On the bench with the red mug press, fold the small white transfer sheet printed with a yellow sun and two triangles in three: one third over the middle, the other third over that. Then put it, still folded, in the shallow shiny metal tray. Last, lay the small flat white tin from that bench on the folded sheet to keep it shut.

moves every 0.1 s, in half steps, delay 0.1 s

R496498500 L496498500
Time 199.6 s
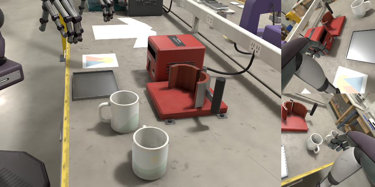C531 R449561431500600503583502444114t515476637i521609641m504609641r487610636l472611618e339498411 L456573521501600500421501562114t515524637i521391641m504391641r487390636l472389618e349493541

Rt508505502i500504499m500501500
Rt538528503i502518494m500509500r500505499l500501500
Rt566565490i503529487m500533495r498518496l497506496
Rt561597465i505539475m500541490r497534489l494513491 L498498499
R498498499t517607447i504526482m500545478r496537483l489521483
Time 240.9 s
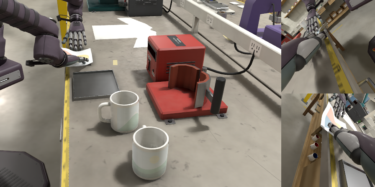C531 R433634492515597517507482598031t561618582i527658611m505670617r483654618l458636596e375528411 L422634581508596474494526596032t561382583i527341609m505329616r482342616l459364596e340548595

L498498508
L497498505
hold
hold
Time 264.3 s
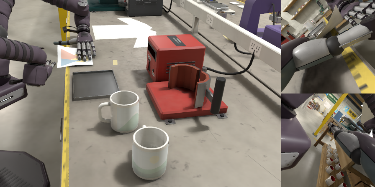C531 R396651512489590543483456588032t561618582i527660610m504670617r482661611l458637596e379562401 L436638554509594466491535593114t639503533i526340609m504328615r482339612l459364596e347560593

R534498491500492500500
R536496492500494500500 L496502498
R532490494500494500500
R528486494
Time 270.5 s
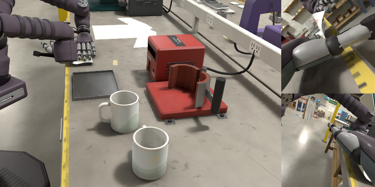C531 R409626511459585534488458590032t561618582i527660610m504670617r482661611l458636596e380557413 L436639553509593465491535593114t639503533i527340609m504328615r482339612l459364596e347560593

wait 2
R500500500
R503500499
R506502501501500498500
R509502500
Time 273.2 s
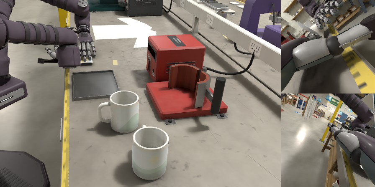C531 R414632512466587536484457589032t561618582i527660610m504670617r482661611l459637596e382561413 L436639553509593465491535593114t639503533i527340610m504328615r482339612l459364596e347560593

R496492498498500504500
R495486497496500507500
R490480497495500509500l500501500
R483476493l500501499
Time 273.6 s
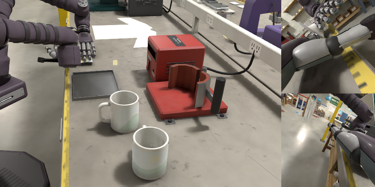C531 R414631512464586535485457589032t561618582i527660610m504670617r482661611l458635597e382560414 L436639553509593465491535593114t639503533i527340610m505328615r482339612l459364596e347560593

R473478491499500506500
R464484486501500503500e483474484
R461494484501500498500l500501500
R464510483502500492500
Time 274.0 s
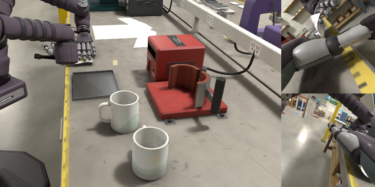C531 R410628511462586535487458590032t561618582i527660610m504670617r482661611l458636596e381558412 L436639553509593465491535593114t639503533i527340610m505328615r482339612l459364596e347560593

R467524485505500487500
R473534488506500485500l501500500
R476538490505500482500
R481540490506500480500
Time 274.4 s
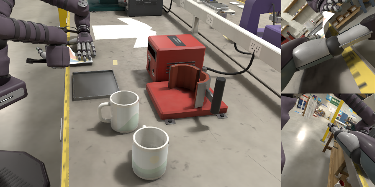C531 R405632509468587537484457589032t561618582i527660610m504670617r482661611l459637596e378556408 L436639553509593465491535593114t639503533i527340610m505328615r482339612l459364596e347560593

R483542489504500480500
R488542489506500480500
R490542488505500482500l499499500
R494542490508500484500
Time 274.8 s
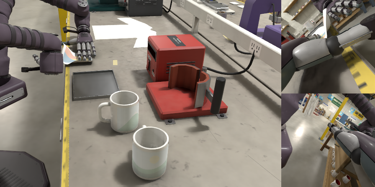C531 R403639507477589539479456588032t561618582i527660610m504670617r482661611l459636596e378557404 L436639553509593465491535593114t639503533i527340610m505328615r482339612l459364596e347560593

R497542494509500487500
R496538498512500490500
R496534503510500494500
R498528504509500496500
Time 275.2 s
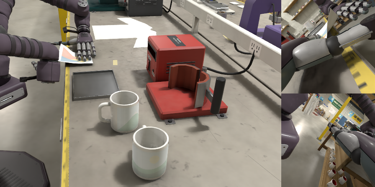C531 R403645507482588544477453585032t561618582i527660610m504670617r482661611l458636596e379563401 L436639553509593465491535593114t639503533i527340610m505328615r482339612l459364596e347560593

R499522502506500497500
R500514500
hold
R498502499
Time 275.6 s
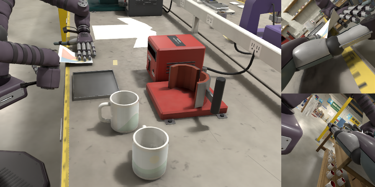C531 R403648507483587546476451584032t561618582i527660610m504670617r482661611l458636596e380566399 L436639553509593465491535593114t639503533i527340610m505328615r482339612l459364596e347560593

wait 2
L496496498
L492490498503502504500
L483486498500502504500
L472486497495502504500
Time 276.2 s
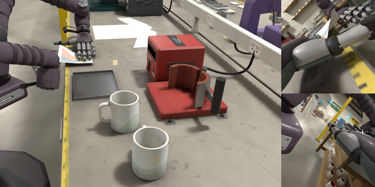C531 R403649507484587546476451584032t561618582i527660610m504670617r482661611l458636596e380566399 L436638553508594466491535593114t639503533i527340610m504329616r482340613l459364596e347559593

L462492498490500502500
L455498499488500498500
L454510501488500498500
L507498499502500501500
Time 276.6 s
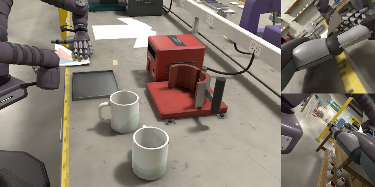C531 R403649507483587546476451584032t561618582i527660610m504670617r482661611l458636596e380566399 L432637553507592462491538592114t639503533i527340610m504329616r482342615l459364596e343560593

hold
hold
L510496498504500500500
hold
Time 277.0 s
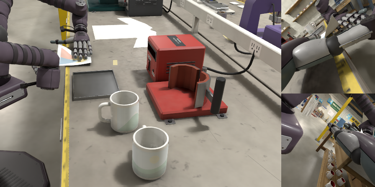C531 R403649507484587546476451584032t561618582i527660610m504670617r482661611l458636596e380566399 L432637553507592462491538592114t639503533i527340610m505329616r482342615l459364596e344560593

hold
hold
L492498498498500499500
L485498499495502497500
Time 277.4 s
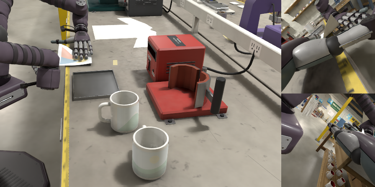C531 R403649507484587546476451584032t561618582i527660610m504670617r482661611l458636596e380566399 L433637553507593463491537592114t639503533i527340610m505329616r482342615l459364596e344560593

L474500498491502495500
L470502498488502496500
L467510498487502495500
L470516498488500498500
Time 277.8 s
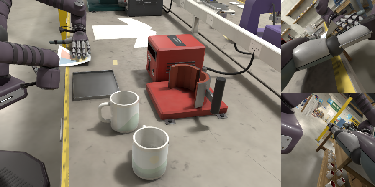C531 R403649507484587546476451584032t561618582i527660610m504670617r482661611l458636596e380566399 L429637553509591459493541591114t639503533i527340610m505329616r482342615l459364596e340563594

L478520500492500498500
L486518497
L492514498
hold
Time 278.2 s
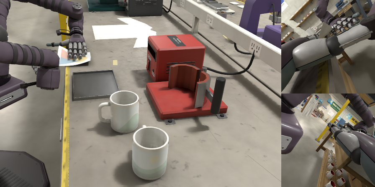C531 R403649507484587546476451584032t561618582i527660610m504670617r482661611l458636596e380566399 L426640553509589455493545589114t639503533i527340610m505329616r482342615l459364596e338566594

hold
hold
hold
hold
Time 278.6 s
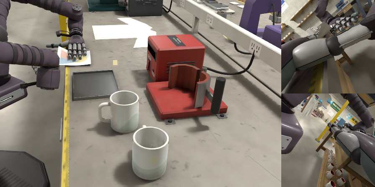C531 R403649507484587546476451584032t561618582i527660610m504670617r482661611l458636596e380566399 L426641553510589455493546589114t639503533i527340609m505329616r482341614l459364596e338567595

hold
L498502499
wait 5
L500502500
L500502500503500499500
L500504500503500495500
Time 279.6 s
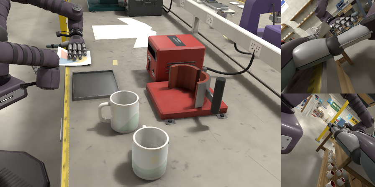C531 R403649507484587546476451584032t561618582i527660610m504670617r482661611l458636596e380566399 L426641553510588454493546588114t639503533i527339609m505329616r482340613l459364596e338567595

L503504499504500493500
L503504499505500491500
L503502499504500493500t500501501
L502502501504500493500t500500501
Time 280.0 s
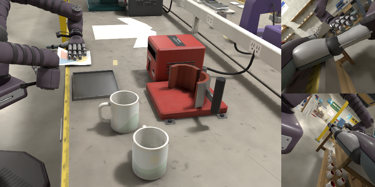C531 R403649507484587546476451584032t561618582i527660610m504670617r482661611l458636596e380566399 L427642553513588455495546589114t639503533i527339609m505329616r482340613l459364596e337568595

Lt500499504
Lt500498506
Lt501496505
Lt501495504
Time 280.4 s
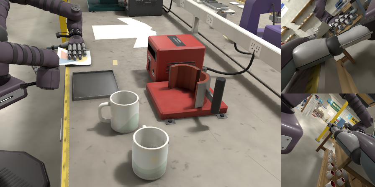C531 R403649507484587546476451584032t561618582i527660610m504670617r482661611l458636596e380566399 L427641553515588456496545589114t639501537i527339609m504329616r482341614l459364596e336568595

Lt500498503
Lt498508502
L498502499t497513498
R498498499 L498504499t498510496
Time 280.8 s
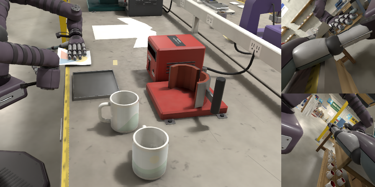C531 R403649507484587546476451584032t561618582i527660610m504670617r482661611l458636596e380566399 L427641553515588456496545589114t639500540i527339609m504329616r482341614l459364596e336568595

R498496499 Lt498506496
R496492498 Lt498505499
R497486496
R497482496499500502500 Lt499502498
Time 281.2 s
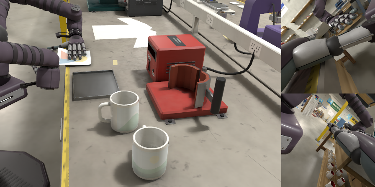C531 R403648507484587546476451584032t561618582i527660610m504670617r482661611l458636596e380566399 L427641553515588456496545589114t637509536i527339609m504329616r482341614l459364596e336568595

R497478496498500504500 Lt500499497
R497474496 L500502500t500499498
R500472496499500506500
R500472496499500506500
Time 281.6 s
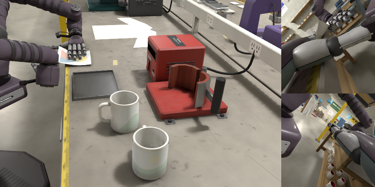C531 R403645507483587545477451584032t561618582i527660610m504670617r482661611l458636596e379564399 L427641553515588456496545589114t637508532i527339609m504329616r482340614l459364596e336568595

R503470495498500508500
R505470496497500510500 Lt500501501
R508470497496500512500
R508472497495500513500
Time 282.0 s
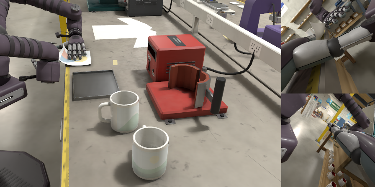C531 R403640506479587544479451585032t561618582i527660610m504670617r482661611l458636596e378561400 L427641553515589456496545589114t637509532i527339609m504329616r482341614l459364596e336568595

R510474498495500513500 L498504499t500501500
R512474499495500513500
R513476500497500514500
R516480499 Lt499502501
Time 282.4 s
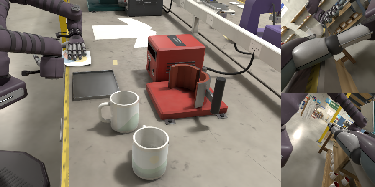C531 R405636506472586542482452586032t561618582i527660610m504670617r482661611l458636596e378560402 L427642553515588455496546589114t637508533i527339609m504329616r482340613l459364596e336568595

R516486499499500506500 Lt499503501
R515490501 Lt499503502
R511494501 Lt499502502
R508494502 L498504499t499502501
